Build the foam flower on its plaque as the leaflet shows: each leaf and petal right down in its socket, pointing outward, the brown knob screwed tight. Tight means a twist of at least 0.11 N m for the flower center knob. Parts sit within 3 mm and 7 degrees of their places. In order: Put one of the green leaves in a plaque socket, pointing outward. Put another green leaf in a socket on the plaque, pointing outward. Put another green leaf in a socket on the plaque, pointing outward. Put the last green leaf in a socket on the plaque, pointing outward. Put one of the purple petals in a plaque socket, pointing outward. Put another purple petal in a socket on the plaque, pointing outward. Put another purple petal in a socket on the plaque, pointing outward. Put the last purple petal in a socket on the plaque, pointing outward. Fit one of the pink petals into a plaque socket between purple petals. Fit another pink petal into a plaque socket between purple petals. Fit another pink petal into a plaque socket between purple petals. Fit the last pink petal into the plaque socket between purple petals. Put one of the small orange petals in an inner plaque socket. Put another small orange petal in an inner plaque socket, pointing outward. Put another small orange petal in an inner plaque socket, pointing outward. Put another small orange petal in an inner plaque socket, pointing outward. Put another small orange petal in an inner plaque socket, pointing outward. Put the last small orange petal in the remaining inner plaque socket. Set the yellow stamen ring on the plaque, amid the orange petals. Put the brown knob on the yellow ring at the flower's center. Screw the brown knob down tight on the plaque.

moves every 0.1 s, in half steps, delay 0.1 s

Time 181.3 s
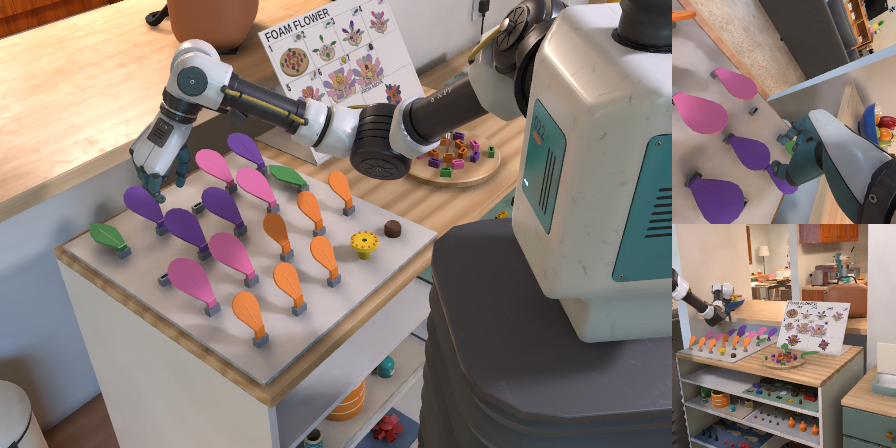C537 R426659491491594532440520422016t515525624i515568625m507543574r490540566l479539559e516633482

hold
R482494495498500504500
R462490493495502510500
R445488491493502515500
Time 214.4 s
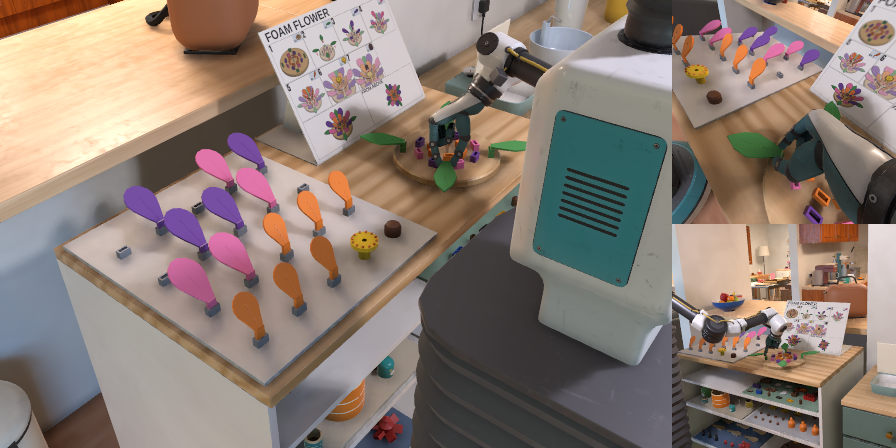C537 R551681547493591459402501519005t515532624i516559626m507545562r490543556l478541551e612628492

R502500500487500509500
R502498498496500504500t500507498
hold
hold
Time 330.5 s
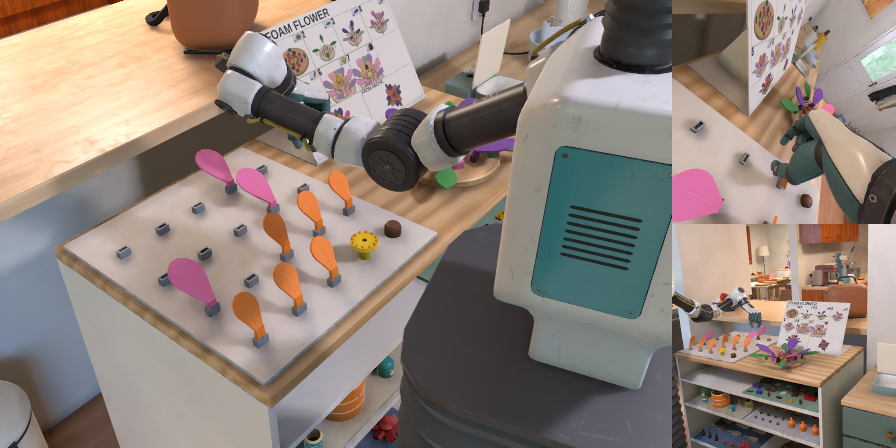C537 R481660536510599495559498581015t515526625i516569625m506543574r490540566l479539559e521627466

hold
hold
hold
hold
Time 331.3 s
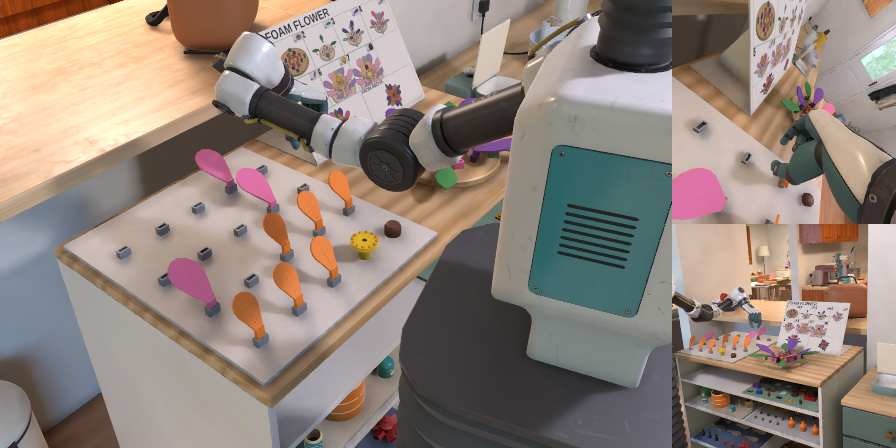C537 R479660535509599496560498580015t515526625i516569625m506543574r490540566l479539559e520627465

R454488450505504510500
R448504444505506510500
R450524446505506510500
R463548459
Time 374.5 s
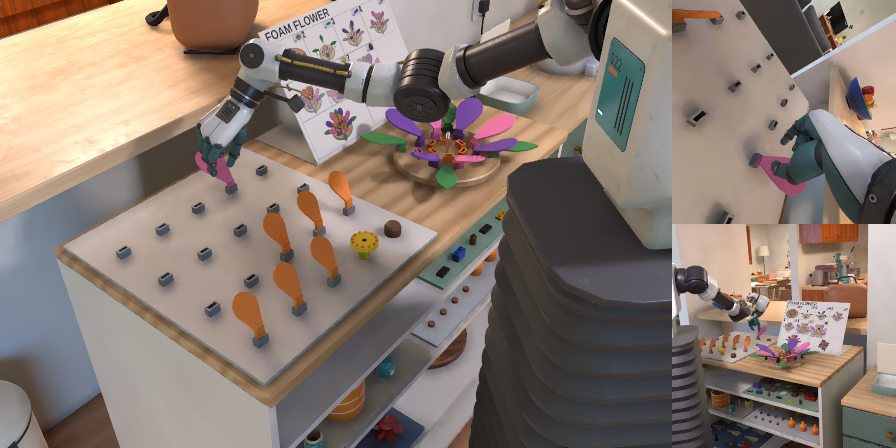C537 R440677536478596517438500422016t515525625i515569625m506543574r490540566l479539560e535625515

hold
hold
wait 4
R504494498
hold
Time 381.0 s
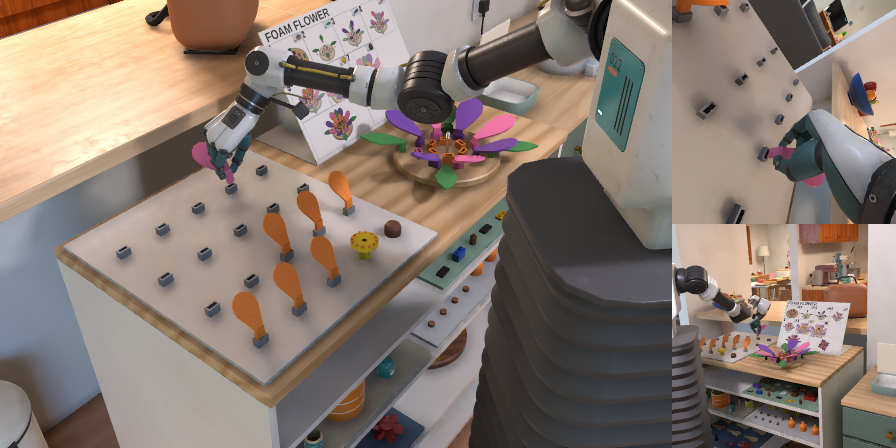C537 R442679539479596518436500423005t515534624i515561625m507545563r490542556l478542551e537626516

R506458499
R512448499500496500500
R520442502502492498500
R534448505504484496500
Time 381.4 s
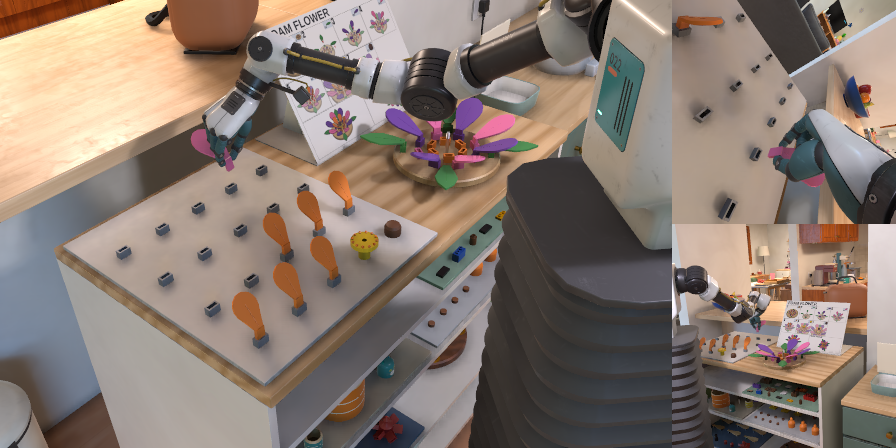C537 R443671539478596518437500422005t515534624i515561625m507545563r490542556l478542551e538626519

R548464508504476494500
R551486510502472494500t501509498i502490497r500501500
R547502510500474494500t501511497i502489496
R542512507500478494500t501509498i502490497
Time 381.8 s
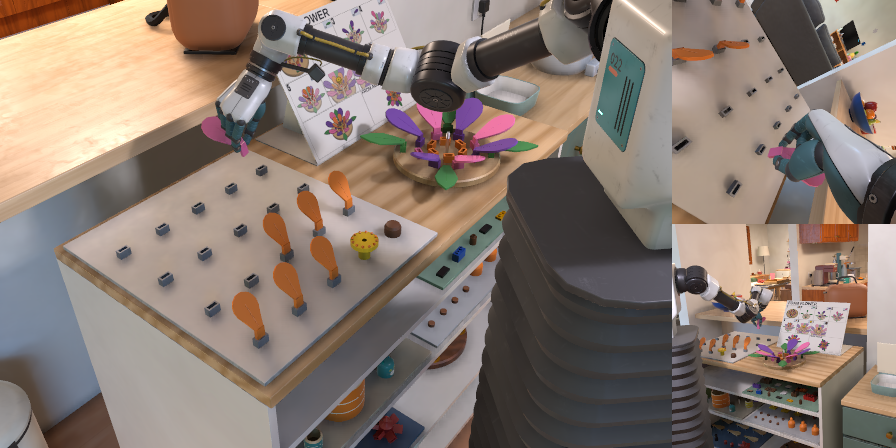C537 R451666541479596517451504413004t515534624i516561625m507545563r490543556l478542551e543625525

R534508507500482496500t501507498i501493498
R522504502
hold
hold
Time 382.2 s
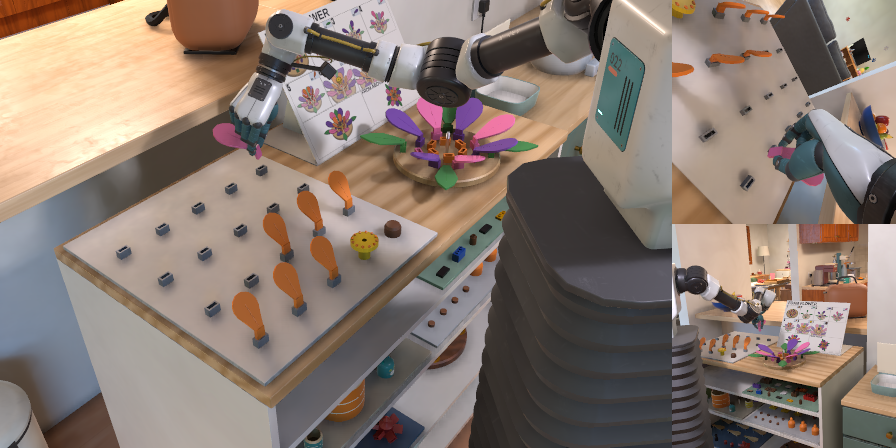C537 R456668542479597515460505409005t515533624i516561625m507545563r490543556l478542551e546625528

hold
B499499501
B495498502
B489496504
B482493507
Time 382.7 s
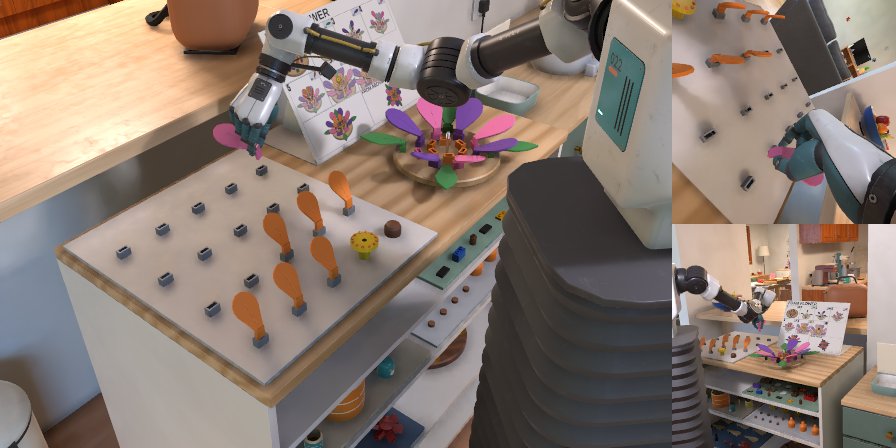C537 R456668542480597515460505409005t515533624i516561625m507545563r490543556l478542551e547625528

B476490509
B471488511
B467486513
B463484515
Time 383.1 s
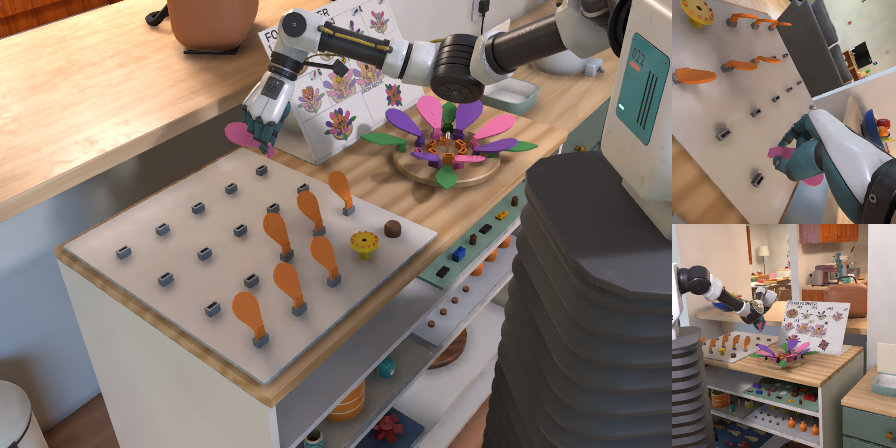C537 R462668543479597514462506408005t515533624i516561625m507545563r490543556l478542551e554625532

B458482516
B454481517
B452480518
B450479520
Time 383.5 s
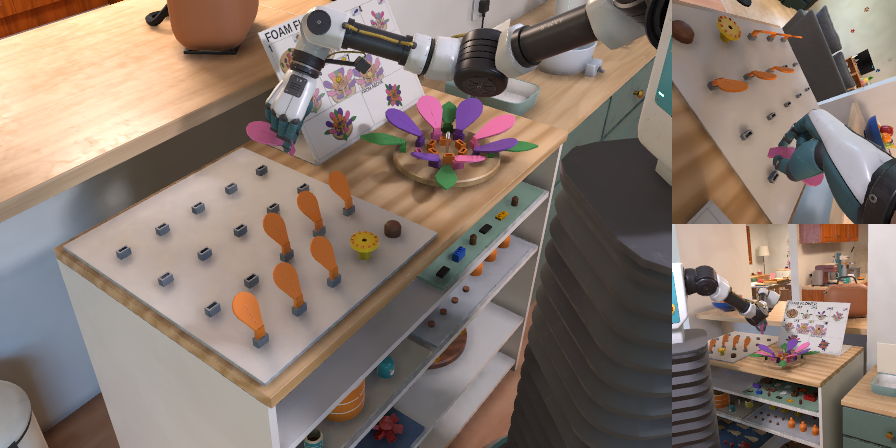C537 R473668545479597513466505406005t515533624i516561625m507545563r490543556l478542551e566625539

B449479520
B448478520
B448478520
B449478520
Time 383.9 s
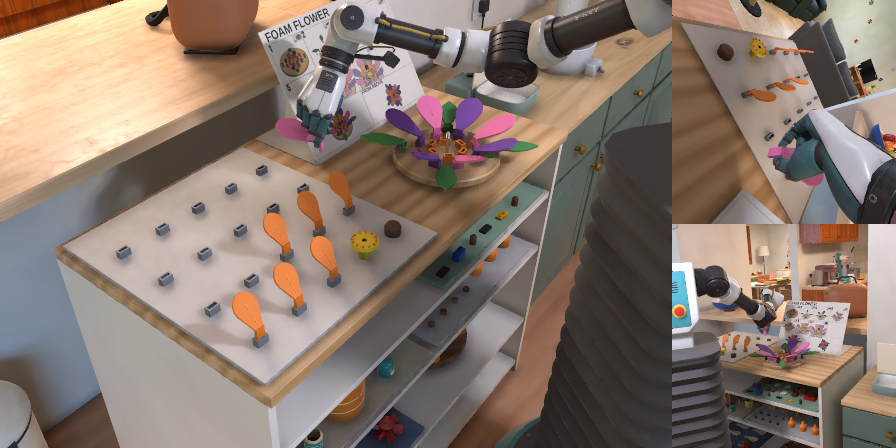C537 R487668549478597512472505404005t515533624i516561625m507545563r490543556l478542551e580625548

B451479519
B452480519
B454481518
B458482516
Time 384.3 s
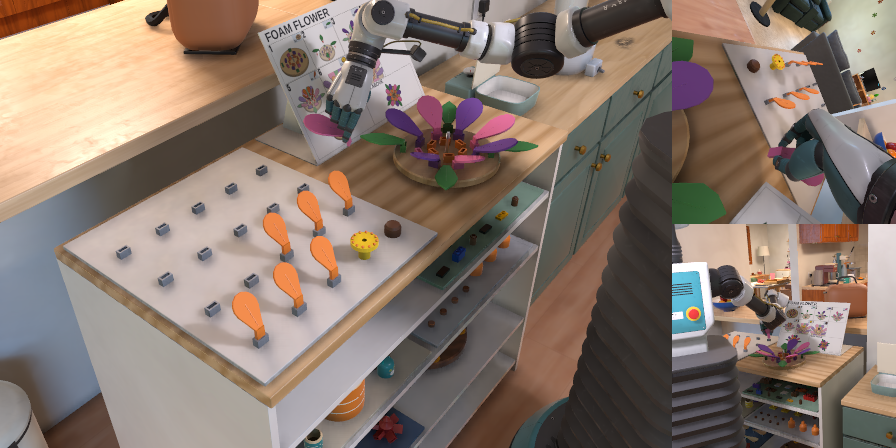C537 R503668554477597510478505403005t515533624i516561625m507545563r490543556l478542551e594625557

B462484515
B467486513
B472489511
B478491509
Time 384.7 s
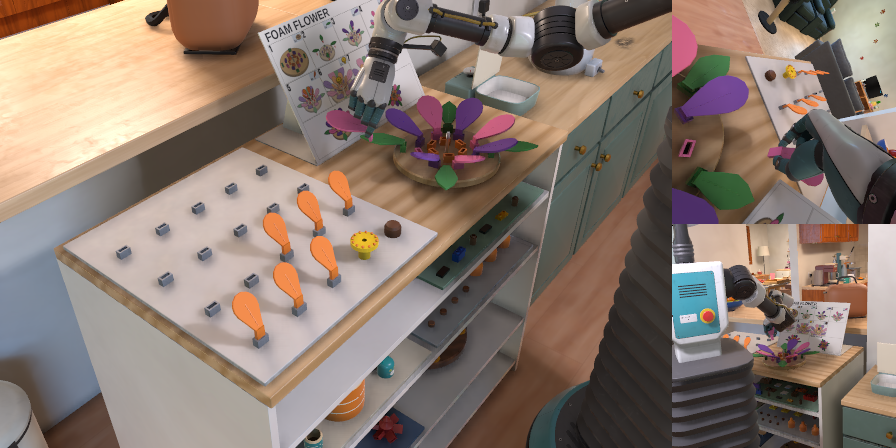C537 R514668559476597509482505402005t515533624i516561625m507545563r490543556l478542551e604625566

B483493507
B489495504
B495498502
hold
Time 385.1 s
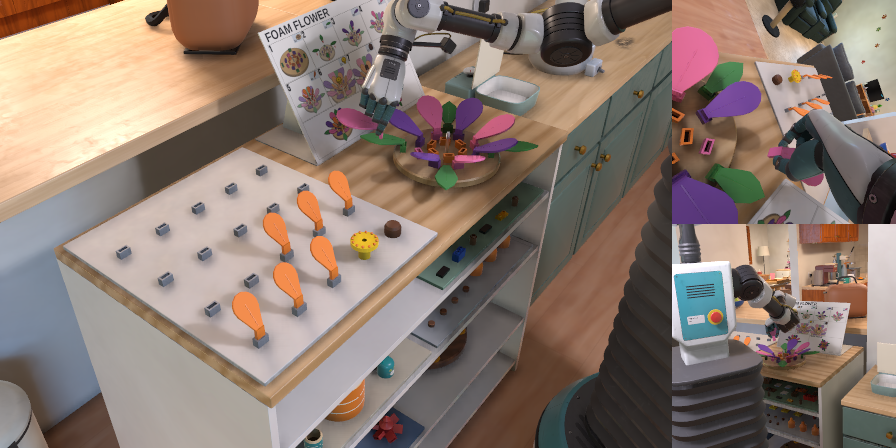C537 R518668561476597509485505401005t515533624i516561625m507545563r490543556l478542551e608625570

hold
Rt502507498
hold
hold
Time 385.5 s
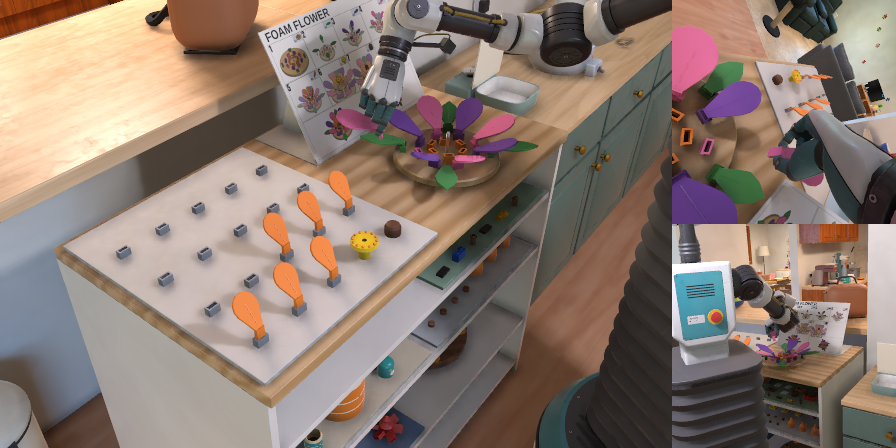C537 R518668560476597509485505401005t515533624i516561625m507545563r490543556l478542551e609625570

R518484503498494500500
R530474506496486500500
R541464509496480500500
R549462512496476498500
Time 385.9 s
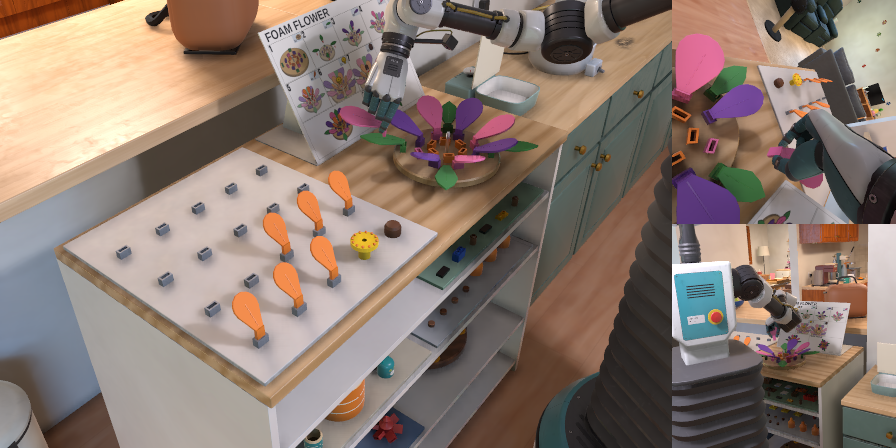C537 R520666561476597507489504401005t516533624i516561625m507545563r490543556l478542551e610624573

R555460513496472498500t501509497i501491497
R559466513498468498500t501511497i501489497
R559488515498466496500t501513496i502487496
R555516515498468496500t501514496i502485495
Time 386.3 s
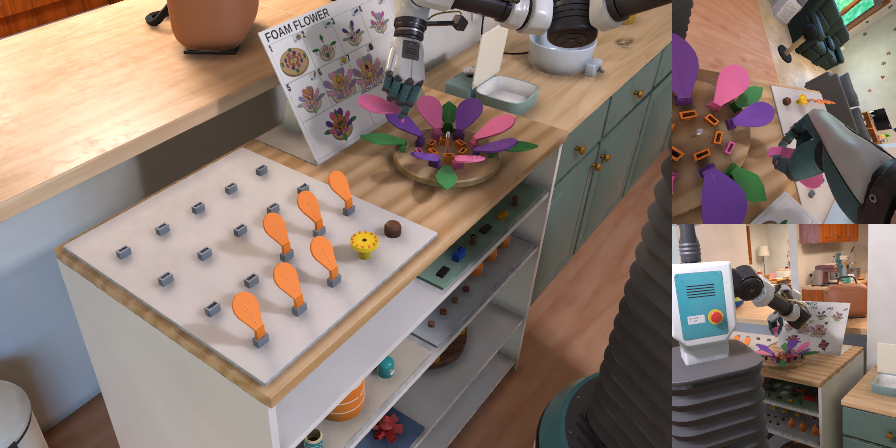C537 R530659563476597501507503400004t516534624i516561625m507545563r490543556l478542551e615620582

R538546507498478496500t501516495i502484494
R520562502498488496500t501514496i502485495
R508562497t500508498i501491497
R506552497t500506498i501493498
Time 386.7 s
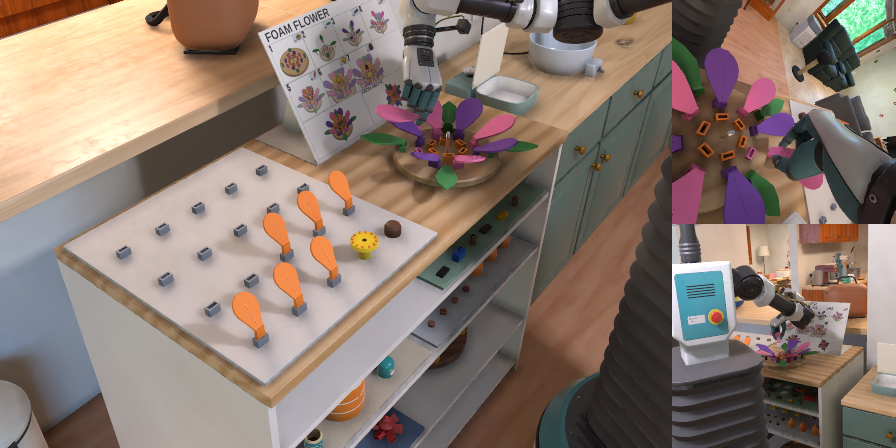C537 R538667565479598496524501403003t516534624i516560625m507545563r490543556l478542551e618621584

R504538498
R504526498
R502512498
hold
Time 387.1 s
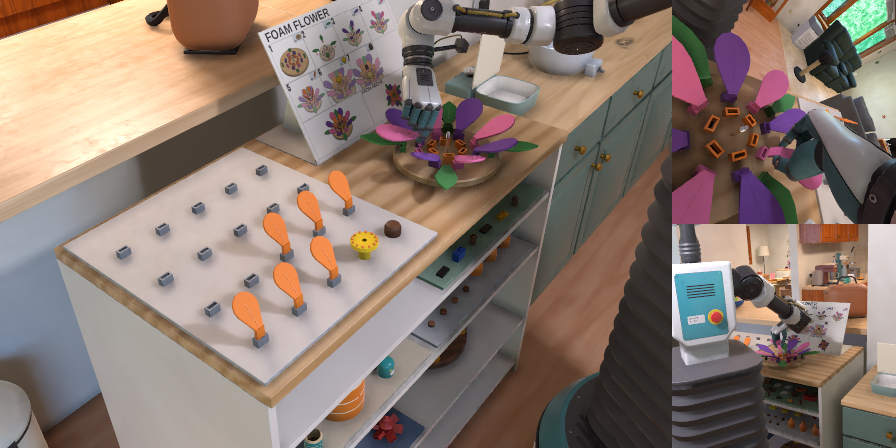C537 R539676565480598495524500403005t516533624i516560625m507545563r490543556l478542551e618624581

R502496498
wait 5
R502496500
hold
hold
hold
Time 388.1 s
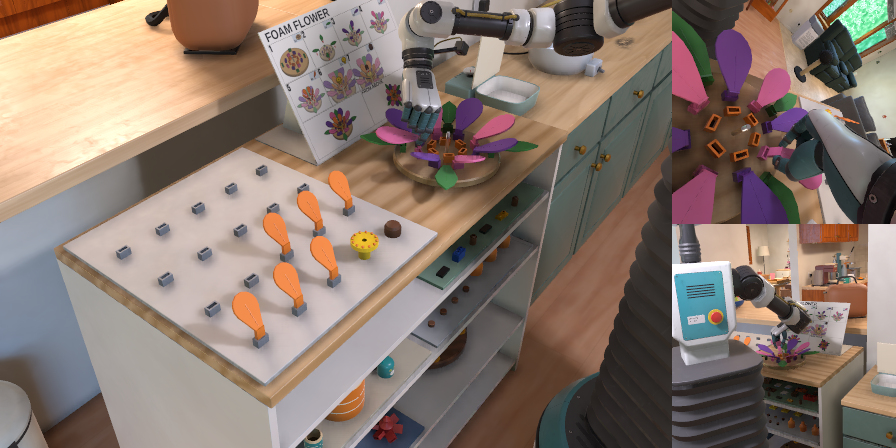C537 R539677565480598496524501403005t516533624i516560625m507545563r490543556l478542551e617625580

R504500500498492504500
R504504500497484508500t499507498
R504504500498486506500
R502502498
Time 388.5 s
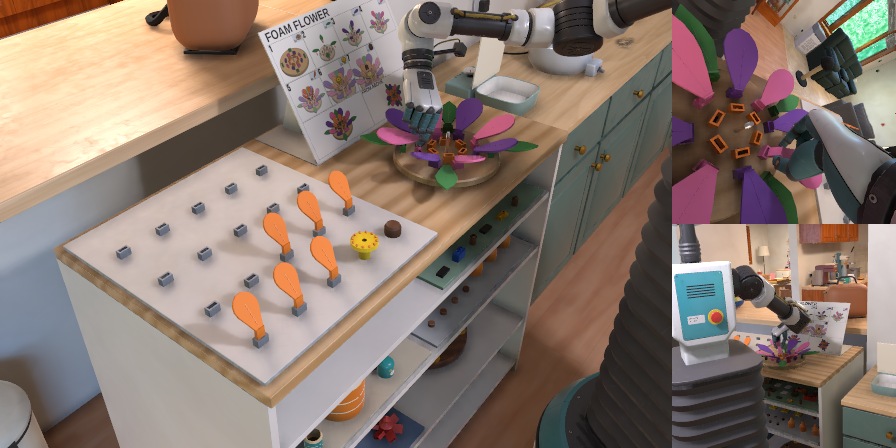C537 R539678566477597493530500405005t516533624i516560625m507545563r490543556l478542551e617625580

R502502498
R502502496500500502500
R502500498496500506500
R504500498493500509500
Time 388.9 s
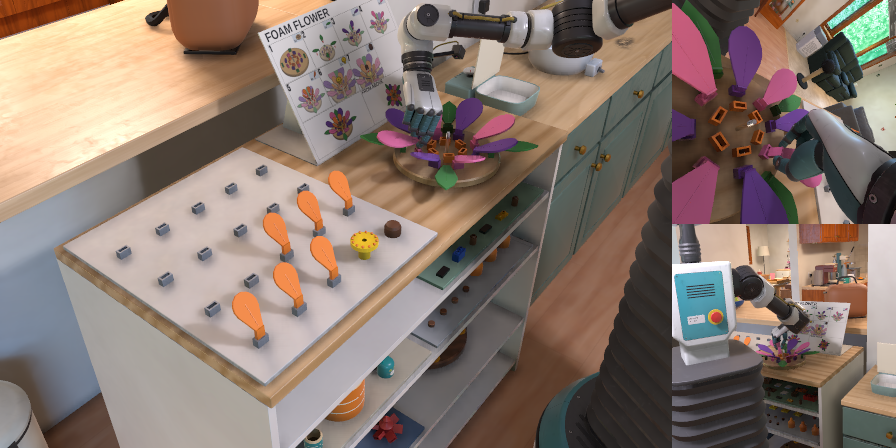C537 R538679565476597492532500405004t515534624i516560625m507545563r490543556l478542551e617625579

R508500503489502513500
R510500505485502517500
R511502507482500521500t500508498i501491497
R509502507484500521500t500507498i501492497
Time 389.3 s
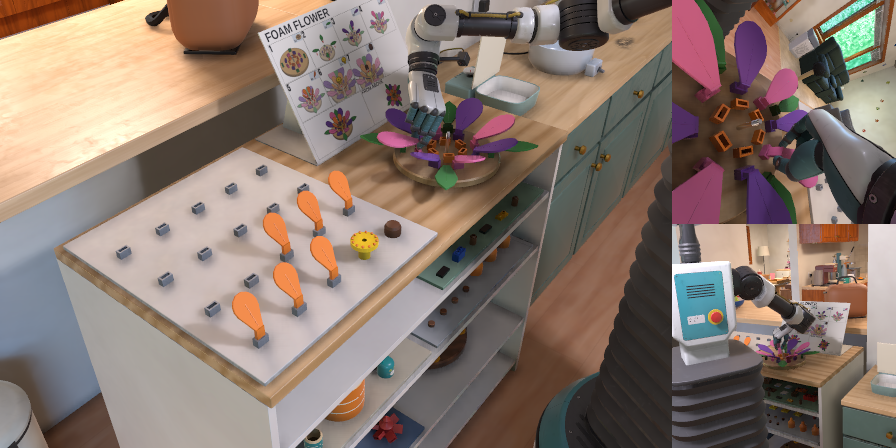C537 R539680566467593484531495405004t515534624i515560625m507545563r490543556l478542551e621624584

R506500504491500513500t501509498i502490497
R504498500496500506500t501511497i502489496
Rt500512496i502487495
Rt500506498i501492497
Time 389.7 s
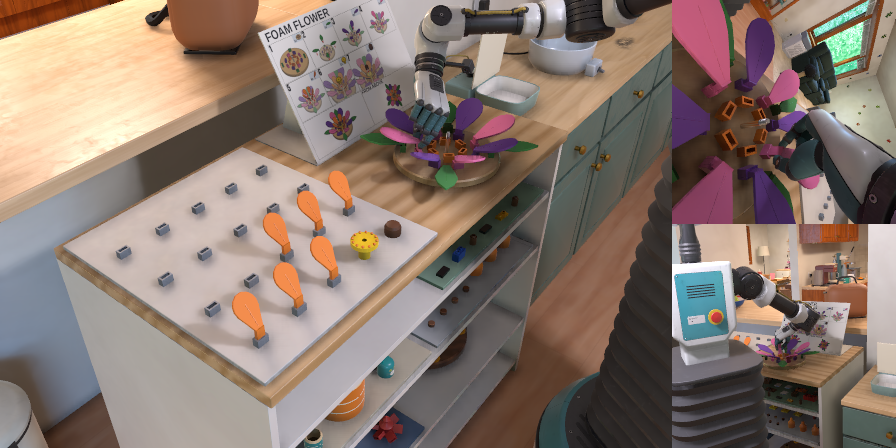C537 R540680566460589478532491406004t516534624i516560625m507545563r490543556l478542551e625622589

hold
hold
Ri501492498
hold
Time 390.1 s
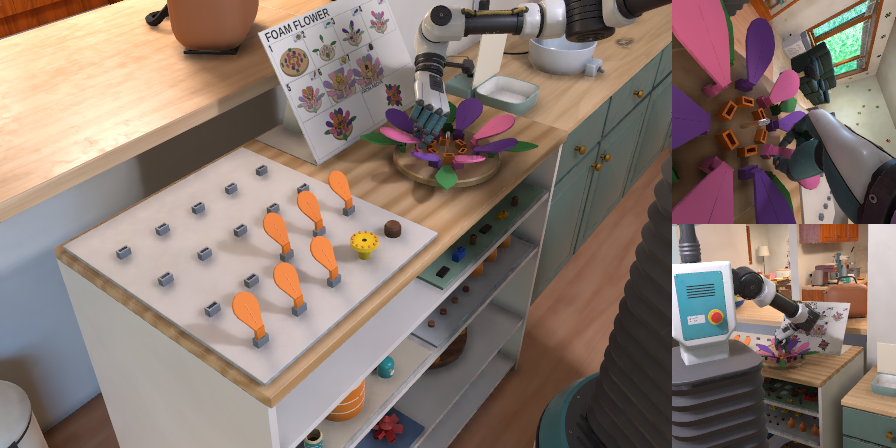C537 R540680566460589478532491406004t515534624i516560625m507545563r490543556l478542551e625622589

hold
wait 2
R502498498
hold
R502498498
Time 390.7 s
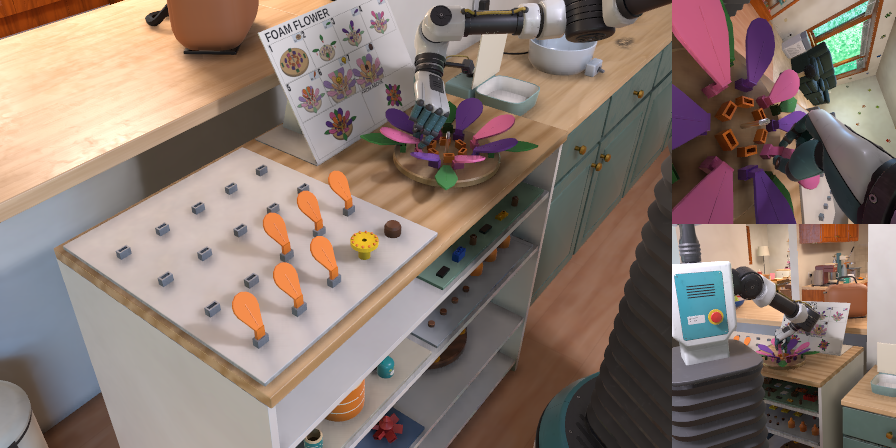C537 R540680566460589478532491406004t515534624i516561625m507545563r490543556l478542551e625622589

hold
hold
R504502498501502508500
R506506497501502514500
R508510497
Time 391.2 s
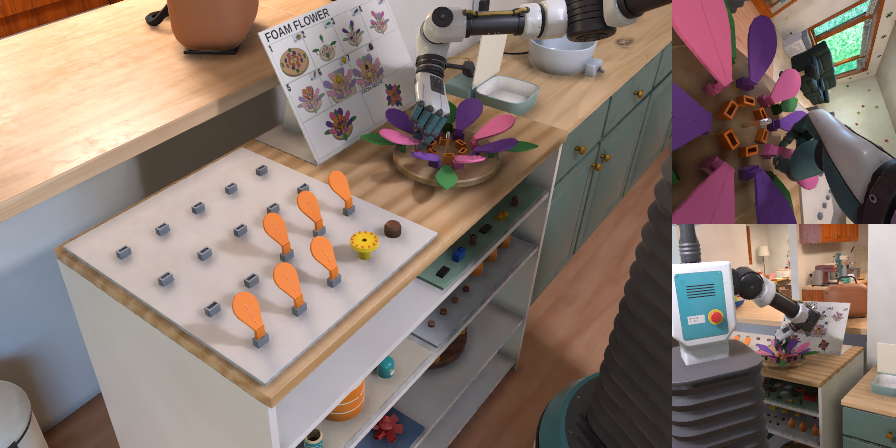C537 R540681566457588479531493405004t515534624i516561625m507545563r490543556l478542551e626622589

R504508498
R502506498500500502500
R500504498
hold
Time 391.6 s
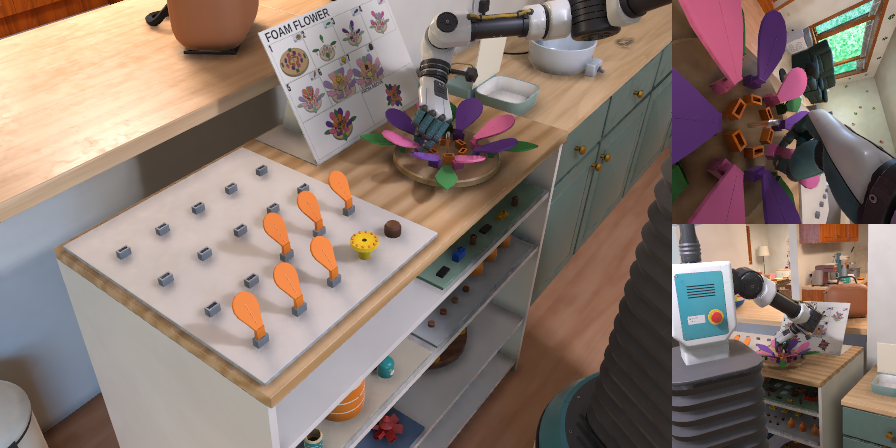C537 R540683566454586479531494405004t515533624i516560625m507545563r490543556l478542551e628622591

Rt500508498
Rt501510497i502490497
Rt501512497i502488496
Rt501513496i502486495
Rt501515495i502484494
Rt502516494i503483493
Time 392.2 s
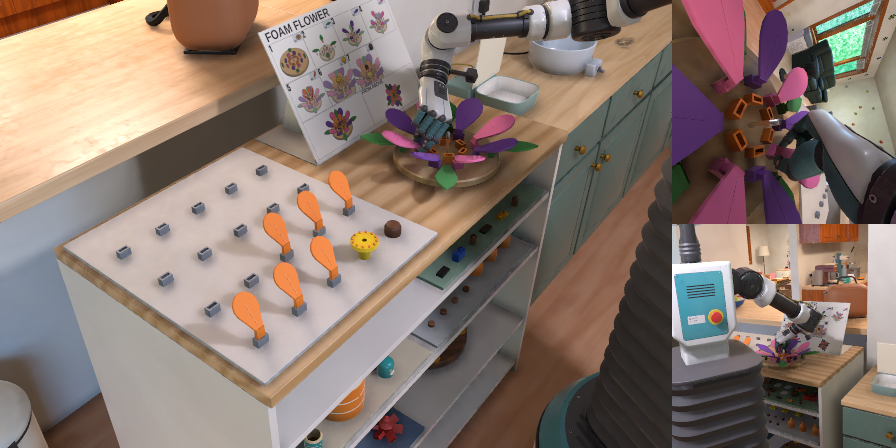C537 R540683566454586479531494405003t515534624i516560625m507545563r490543556l478542551e628622591

Rt501508497i502491497
Rt500499500i500501500
Rt500498500i500503500
Rt500496500i499504500
Rt500493500i499506500m500500502r500499502l500499501
Rt501492500m500500504r500500504l501497503
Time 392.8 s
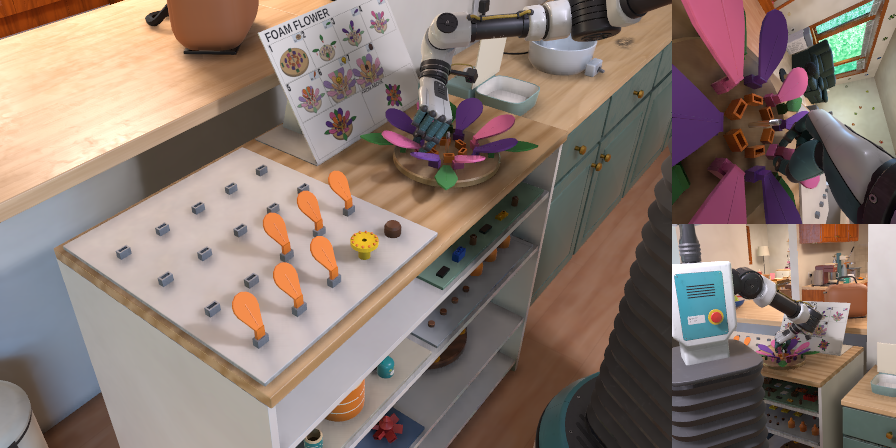C537 R540683566454586479531494405007t514532624i516563625m507545563r490543556l478542551e628622590

Rm500498505r500499505l500499504
Rt500498500m499499508r501497505l501499503
R506488499r500497504l500501504
R512474501m500500505r500498503l501499504
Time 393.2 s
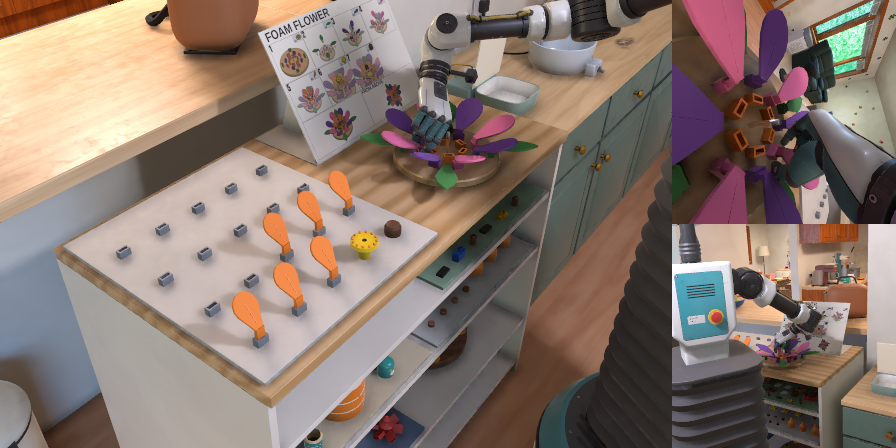C537 R540683566454586479531494405017t515525624i515568625m507544567r490542560l478540554e628622590

R520458506r500500502l501499504
R526446506500502498500m500500502r500500502
R518434496502504496500l500500501
R500422480503510492500r500501501
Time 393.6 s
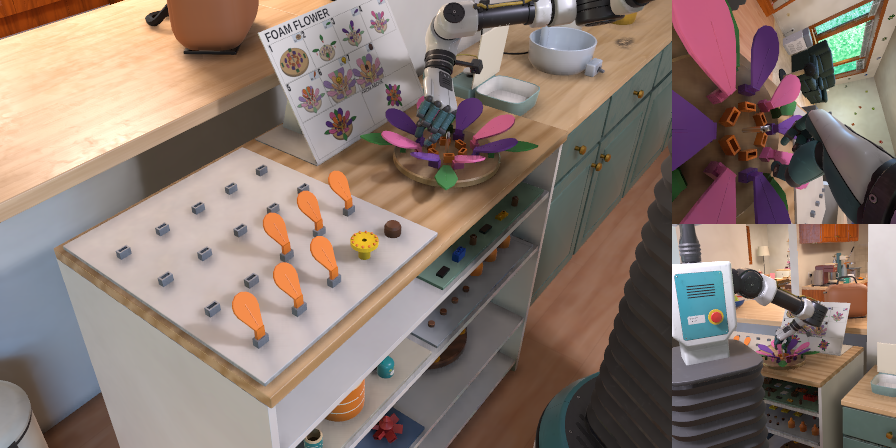C537 R543677567454586479531494405016t515525624i515569625m507543574r490540565l479539559e632615597

R469424467503520490500
R431442458499532490500
R408464450497540490500
R400478448499542488500
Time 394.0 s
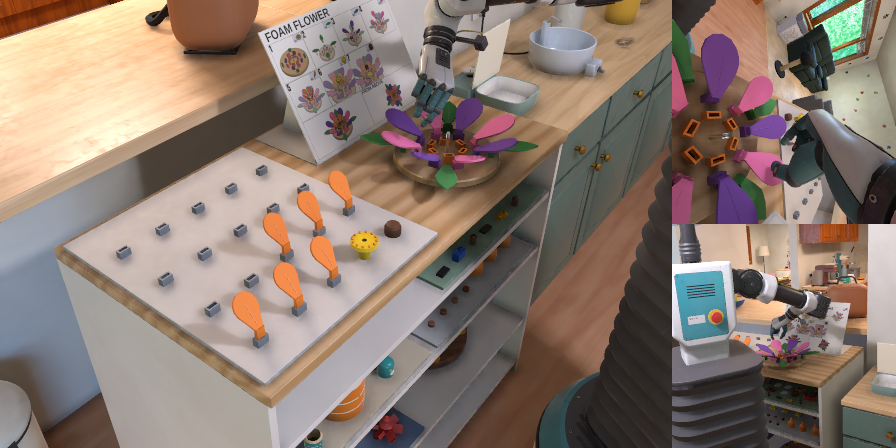C537 R538663563457589486518494402016t515525624i515569625m506543574r490540566l479539559e629610598

R408486450503540486500
R421488455507536487500
R441490463509532489500
R454492472509526493500
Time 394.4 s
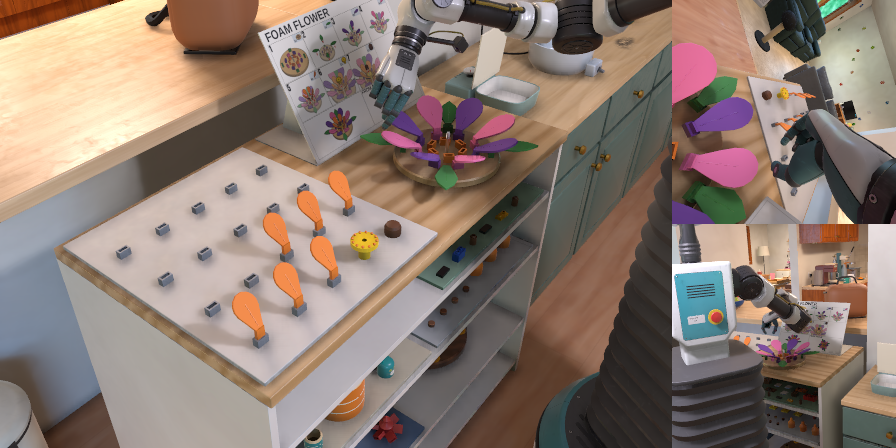C537 R521661555462592496493493400016t515525624i515569625m506543574r490540566l479539559e616625578

R471494482506518495500
hold
hold
hold
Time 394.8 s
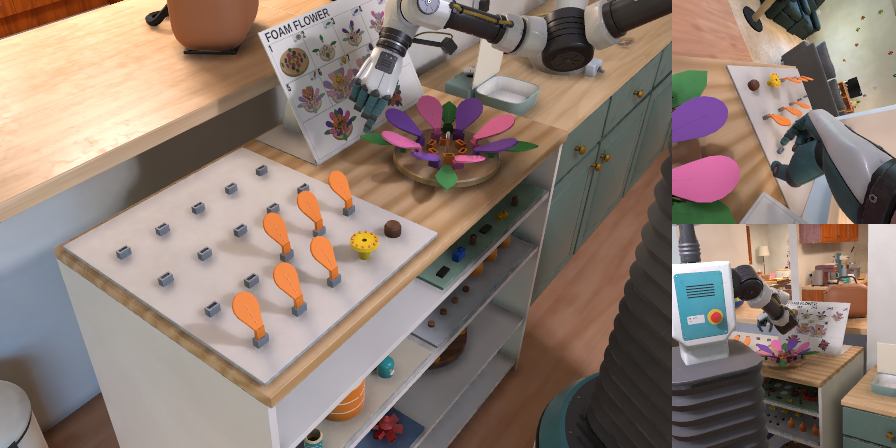C537 R513660550468595506478498403016t515525624i515569625m506543574r490540566l479539559e609627568

hold
B501500500
B507505500
B516511501
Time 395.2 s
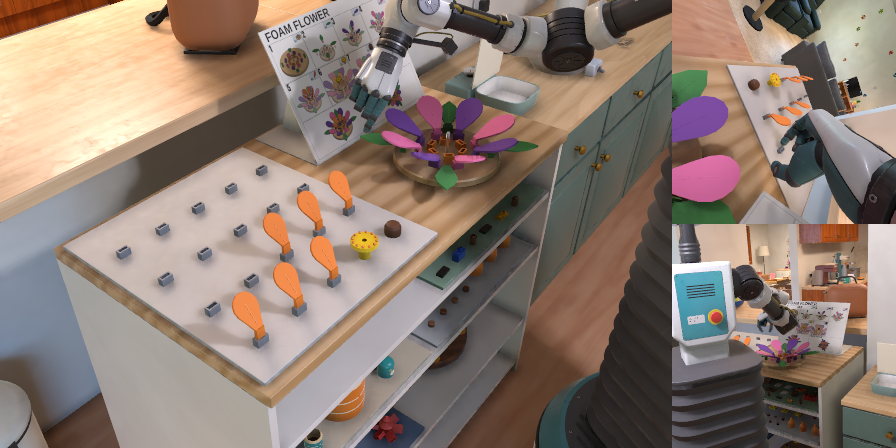C537 R513660550468594506477499403016t515525624i515569625m506543574r490540566l479539559e609627568

B523516502
B524516502
B516511501
hold
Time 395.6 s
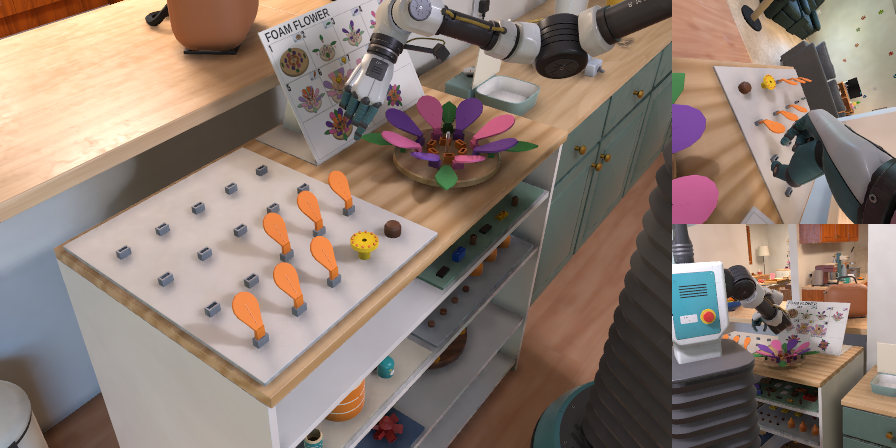C537 R506660540468594506478499402016t515525624i515569625m506543574r490540566l479539559e603627559

hold
hold
R504496498
hold
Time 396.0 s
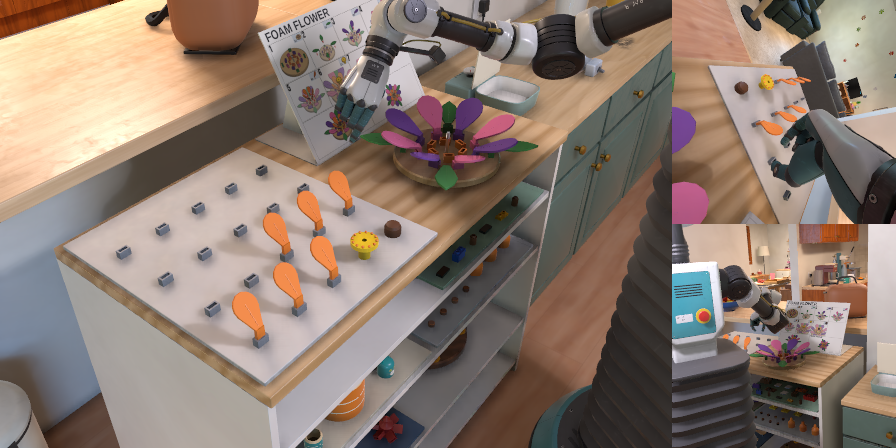C537 R506660541467594506478498403016t515525624i515569625m506543574r490540566l479539559e602627559

hold
hold
hold
hold
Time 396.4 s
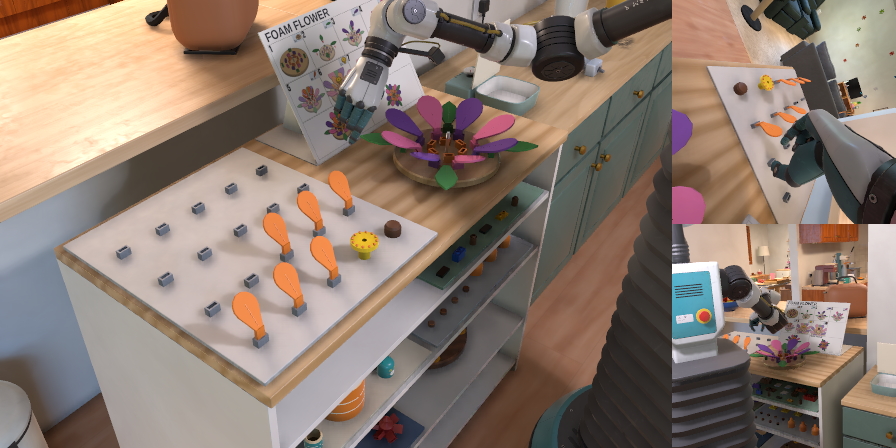C537 R505660539468594506478499402016t515525624i515569625m506543574r490540566l479539559e602627558

hold
hold
R492492479498506498500
R481490458498514496500
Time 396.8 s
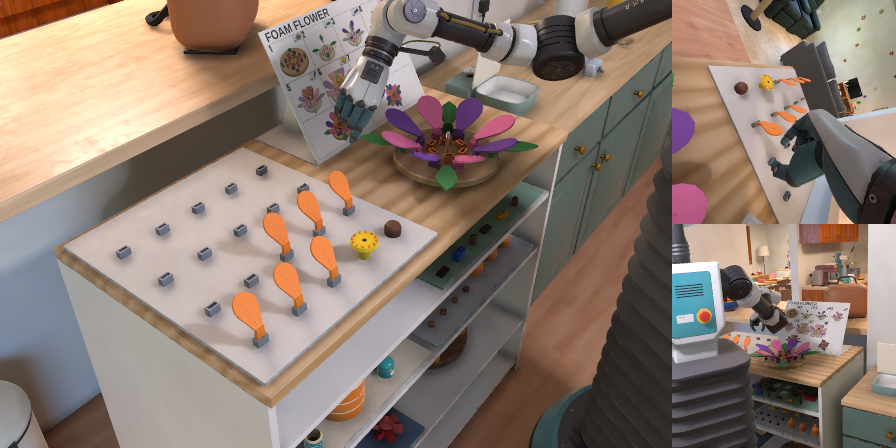C537 R506660540468594506478499402016t515525624i515569625m506543574r490540566l479539559e602627558

R473486438496520496500
R468486425496524496500
R461484410496530496500
R456486402498534496500
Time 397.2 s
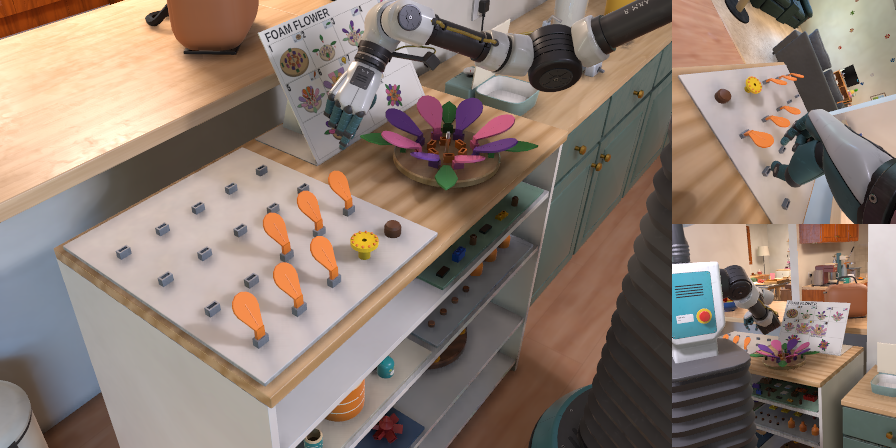C537 R500658529472596507466497406016t515525624i515569625m506543574r490540566l479539559e597628547

R454498396500536496500
R454512398502536498500
R465536415504530500500
R477554440504520500500
